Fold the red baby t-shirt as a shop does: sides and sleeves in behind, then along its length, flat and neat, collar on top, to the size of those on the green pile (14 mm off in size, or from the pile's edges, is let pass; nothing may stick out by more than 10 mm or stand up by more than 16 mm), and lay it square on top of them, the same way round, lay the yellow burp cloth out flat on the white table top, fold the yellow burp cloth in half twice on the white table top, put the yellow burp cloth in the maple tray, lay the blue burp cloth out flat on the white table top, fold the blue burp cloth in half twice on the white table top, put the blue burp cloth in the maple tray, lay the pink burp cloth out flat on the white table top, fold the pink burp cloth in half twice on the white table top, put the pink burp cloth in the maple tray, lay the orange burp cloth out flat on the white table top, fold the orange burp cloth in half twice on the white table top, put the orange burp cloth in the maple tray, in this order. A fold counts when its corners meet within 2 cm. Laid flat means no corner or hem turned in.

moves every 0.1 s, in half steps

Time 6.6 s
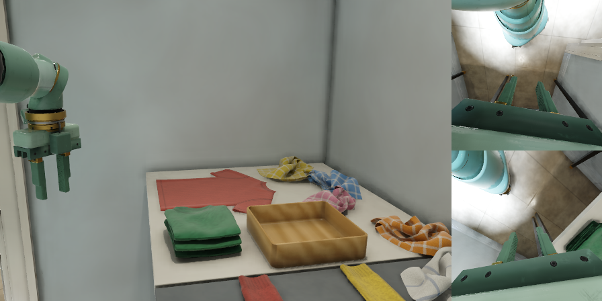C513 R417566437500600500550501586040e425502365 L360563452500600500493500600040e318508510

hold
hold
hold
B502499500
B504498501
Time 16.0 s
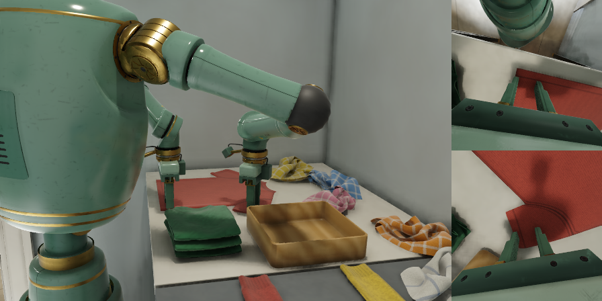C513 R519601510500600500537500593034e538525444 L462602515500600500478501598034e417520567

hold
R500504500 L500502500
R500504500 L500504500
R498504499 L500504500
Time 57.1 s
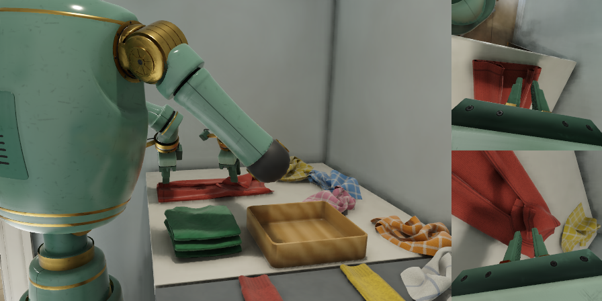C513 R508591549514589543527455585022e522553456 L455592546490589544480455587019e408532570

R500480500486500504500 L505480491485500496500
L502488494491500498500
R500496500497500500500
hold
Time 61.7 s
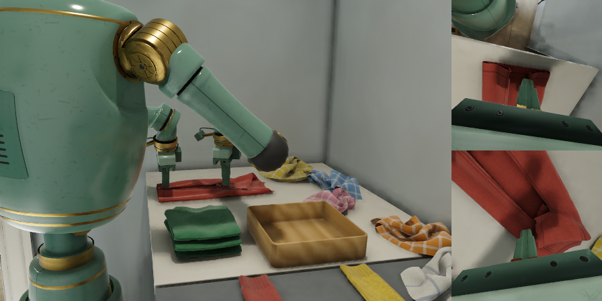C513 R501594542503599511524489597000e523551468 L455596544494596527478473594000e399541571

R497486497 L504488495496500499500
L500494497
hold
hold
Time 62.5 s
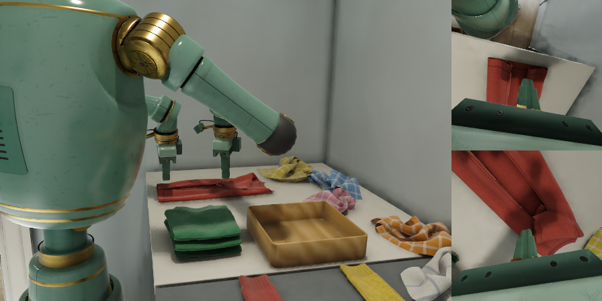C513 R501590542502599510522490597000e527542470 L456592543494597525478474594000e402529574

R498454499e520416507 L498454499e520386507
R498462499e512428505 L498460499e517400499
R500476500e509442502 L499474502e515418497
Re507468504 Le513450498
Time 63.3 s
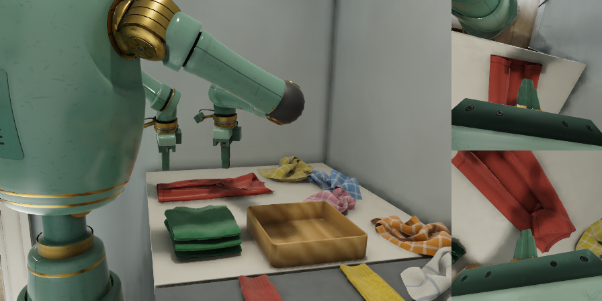C513 R500582542502600510523490597000e531525471 L455584543494597525478475594000e407505574

R498498499 B500500498
B500501490
B499501477
B498501464
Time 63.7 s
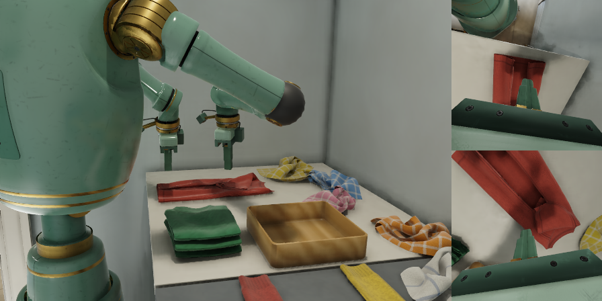C513 R503582537503600509527490596000e530525466 L458584541496597525483475595000e410505574

B498502453
B497502442
B497502435
B497503430
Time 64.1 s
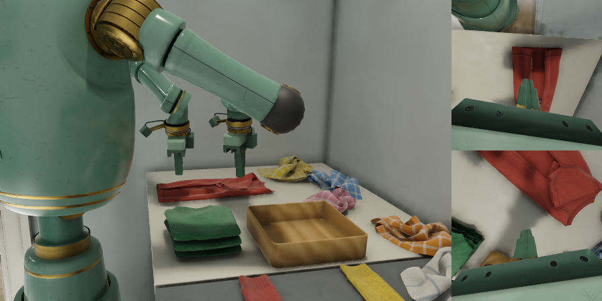C513 R512582517504600509544490589000e526525445 L468584529500597525501475597000e426505571

B497503427
B497502428
B496502431
B497502436
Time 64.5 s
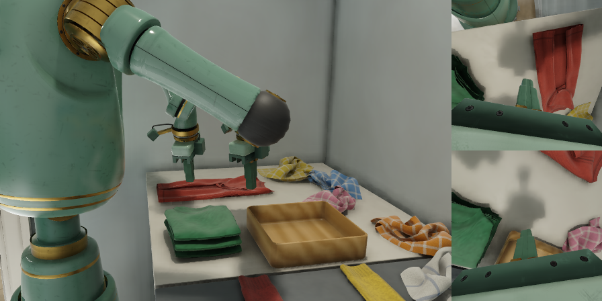C513 R517582492506599508563490577000e515525418 L477584514506597525521475594000e445505563

B498502444
B498502454
B498501466
B499501479
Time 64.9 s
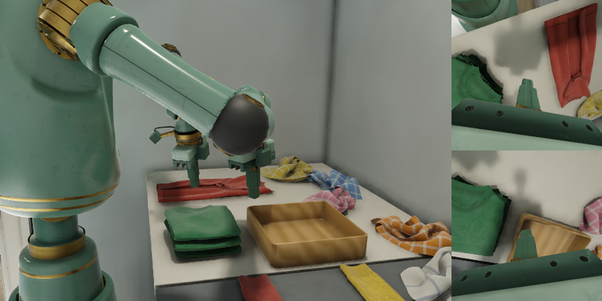C513 R517582479507599507571490569000e505525403 L480584504509597524533475591000e456505556

hold
hold
hold
hold
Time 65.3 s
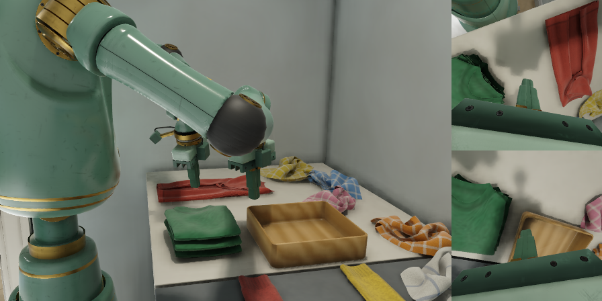C513 R517582477507600507572490568000e503525401 L481584504509597524534475591000e457505556

hold
L498500499
L496500489496506502500
L491498474490514505500e493522505
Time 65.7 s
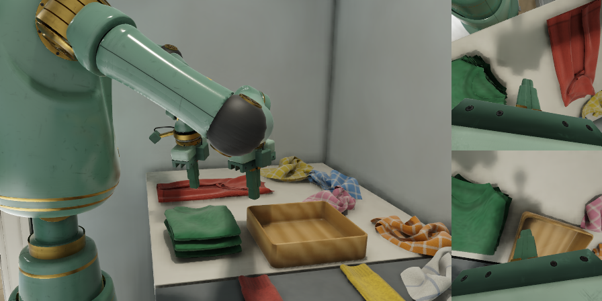C513 R517582477507600507572490568000e503525401 L480584502509597522536476590000e457505556

L485494459485520506500e486536507
L484490447478526505500e482548509
L485486440473532504500e475558508
L486480439470538501500e468570507
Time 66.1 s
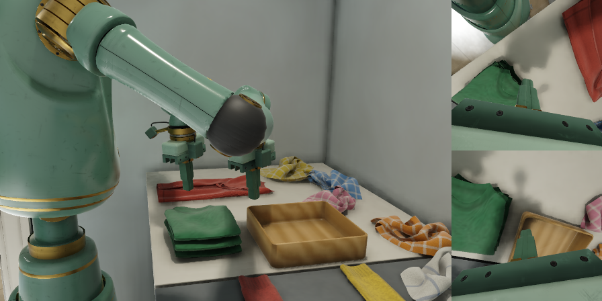C513 R517582477507599507572490568000e503525401 L477581490507600502557494582000e453516557

L492472441467540498500e458578506
L499468452465540492500e448584506
L506466471468538486500e435588505
L514470496470534480500e424590504
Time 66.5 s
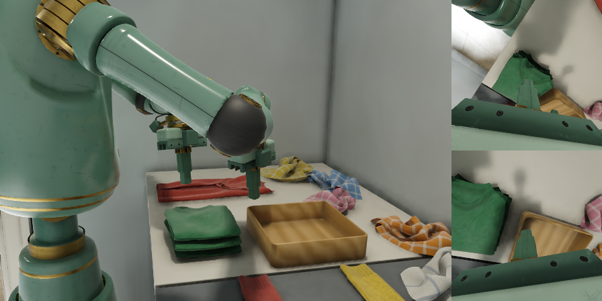C513 R517582477507599507572490568000e504525401 L477574481510596474579508561000e442533558

L520478522475528477500e412588502
L520490551482522475500e403584497
L515506578492518475500e395574495
L506524602502514476500e389564492
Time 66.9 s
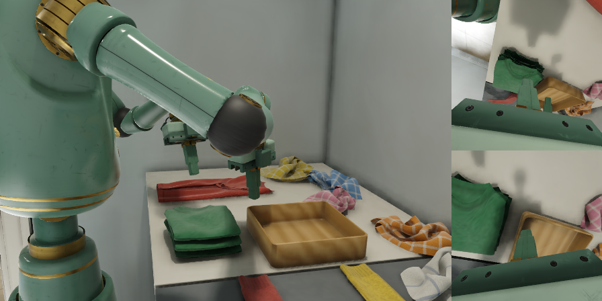C513 R517582477507599507572490568000e504525401 L481573494522590461589498546000e422551558

L490538620511510478500e383554490
L471550633520508483500e384544488
L453554636526508491500e390532488
L439556634529508496500e395520487
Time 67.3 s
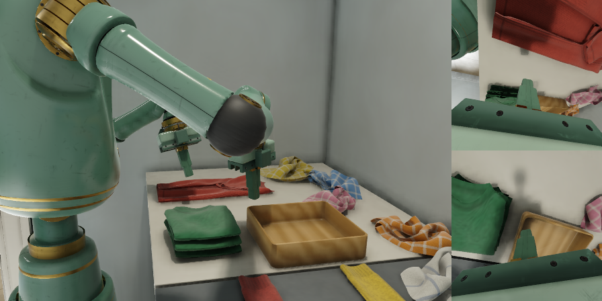C513 R517582477507600507572490568000e504525401 L474584524529592472591482538000e396561557

L429550624531508500500e403512488
L423544613530508505500e414504490
L426536597528508508500e427500491
L434526578523508509500e444496492
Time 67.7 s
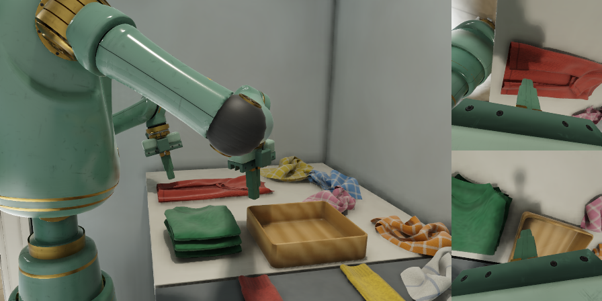C513 R517582477507599507572490568000e504525401 L458593547525596490594479528000e377562555

L447518560519506508500e458496494
L465510538512504505500e473498495
L482504519506502502500e488498498
hold
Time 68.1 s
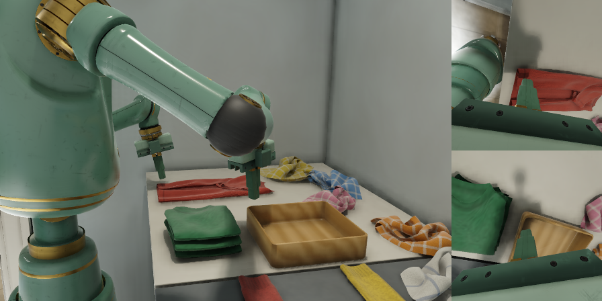C513 R517582477507599507572490568000e504525401 L451594554522598497595480523000e370561554

L498500499502500501500
hold
hold
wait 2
L500502500499500504500
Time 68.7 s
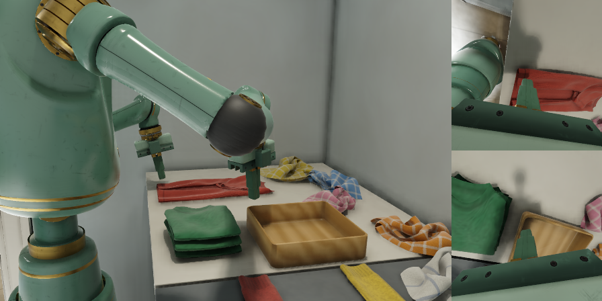C513 R517582477507599507572490568000e504525401 L451594554521598497595480523000e370561554

L500510500497498513500e523506491
L500516500493498520500e540510481
L501516498493500523500e549512479
L503510497496502520500e545508483
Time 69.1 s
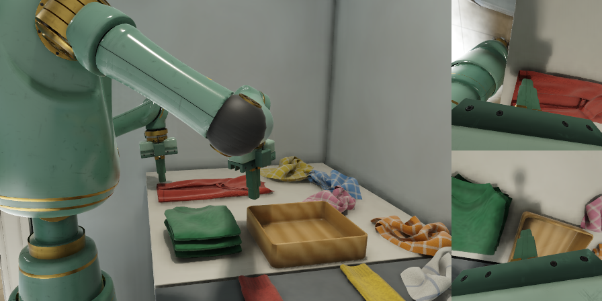C513 R517582477507599507572490568000e504525401 L451597554510599494597492525000e378563551

L504504498497502513500e530504489
hold
hold
hold
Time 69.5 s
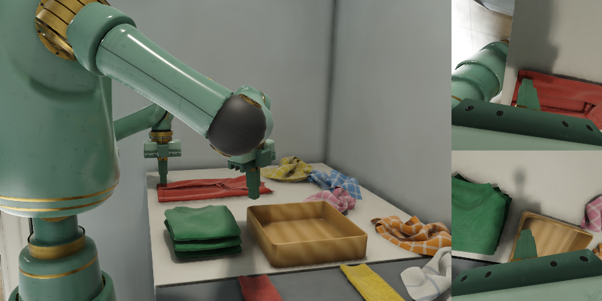C513 R517582477507599507572490568000e503525401 L452598554502600492597500524000e382564549

R493498505500492500500
R487498512500486500500
R484500516500482500500 L498500499
R484500516500480500514 L498500499502500501514
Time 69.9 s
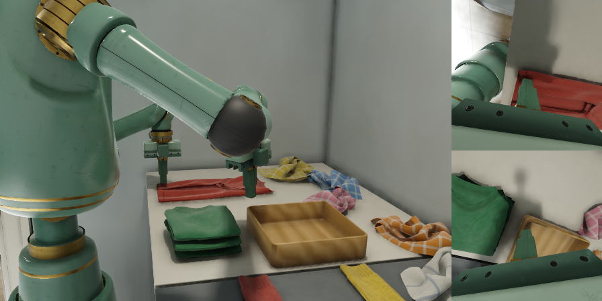C513 R515582479506600508566490575000e504526403 L452598554502600492597500523000e382564549

R484500516500480500508 L498498499502500501508
R483500517500478500500 L500498500
R482500519500476500500
R480500520500476500504 L500500500500500500504
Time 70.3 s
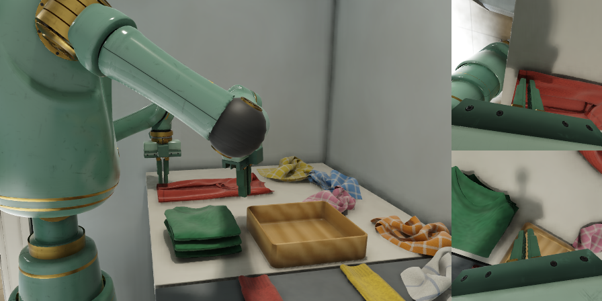C513 R511582483505600508552490585006e504527406 L452598554502600493597500523006e382564549

R479500522500474500500
R478498523500472500500 L498498499
R479498522500472500500
R478500520500470500506 L500500500500500500506
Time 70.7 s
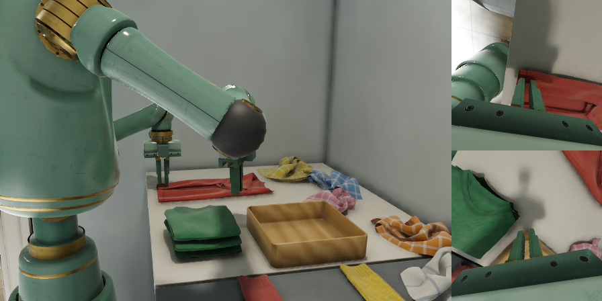C513 R507582488503600509533490594010e504528411 L452598554501600493597500523010e382564549

R476500519500470500500 L500500500
R476500522500470500500
R475500523500468500500
R474500525500466500507 L500498500500500500507
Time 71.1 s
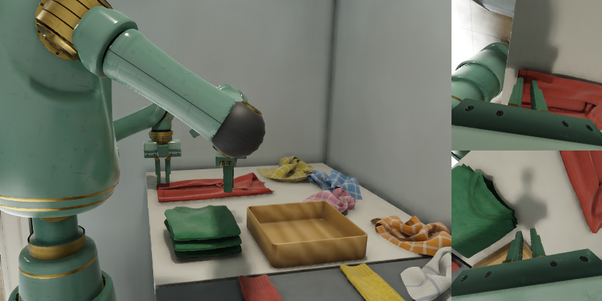C513 R502582492502600510513490599016e504529415 L452598554501600493597500523016e382564549

R474500525500466500500
R474500525500466500500
R475500523500466500500
R473500522500466500506 L497500500501500498506
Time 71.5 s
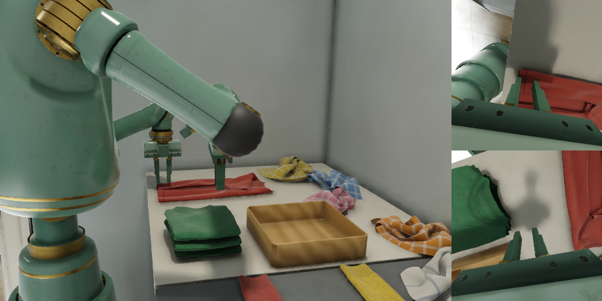C513 R496582499499600509483490598023e504530421 L452598554501600493597500523023e382564549

R472500524500464500500
R474500525500464500500e492512528 L498500499
R474502525502464501500
R473502522500464500507 L500500500500500500507
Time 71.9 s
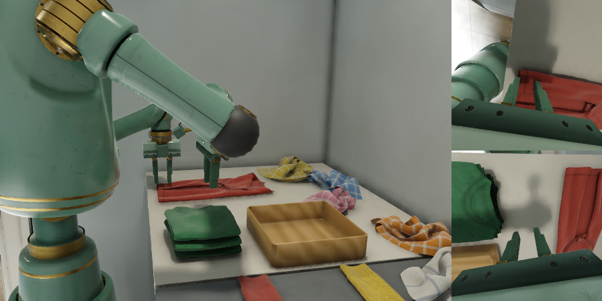C513 R490583504496600509457490590029e503532428 L452598554502600493597500523029e382564549

R475502521500464500500
R475502523500464500500
R473502522500462500500 L498500499
R475502521500464500504 L498500499500500500504
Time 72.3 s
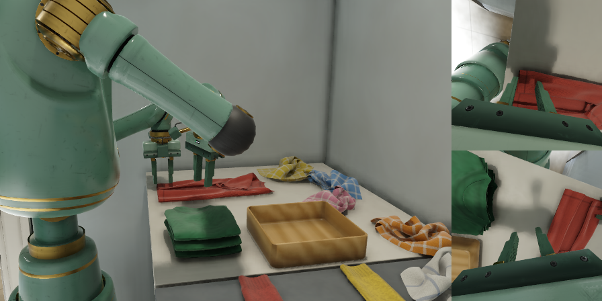C513 R485583508494600507436491576036e502533434 L452598554502600493597500523036e382564549

R475502521501468498500
R475502521505472497500
R475506518507474495500
R473508516505474497500
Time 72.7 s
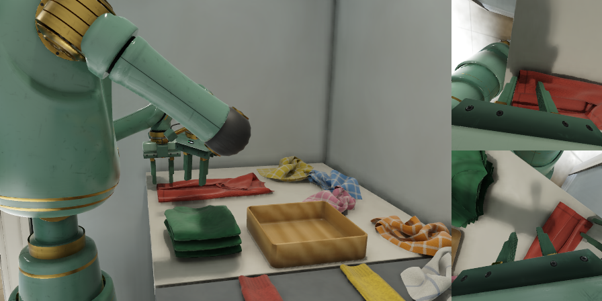C513 R480584513494599508419490558040e500535439 L452598554502600493597500523040e382564549

R473508519505476497500
R473508519507476495500
R475510518505476497500e481518513
R476512516505476497500
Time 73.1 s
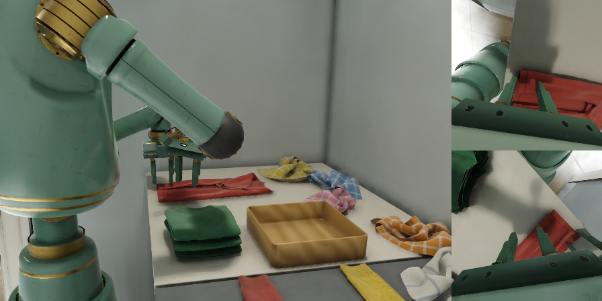C513 R473586518495599511408491539040e497538442 L452598554502600493597500523040e382564549

R477514515505476494500
R477514515504476495500
R480512514505478497500
R481512516505478497500 L501500498
